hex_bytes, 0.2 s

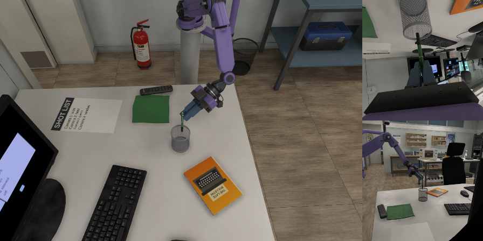R 20 730 589, -74 49 -47, 54 0 -84, 11. Camera 924, 0 79 61, 100 -1 0

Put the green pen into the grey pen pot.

8DC8008B27F48AE800E82
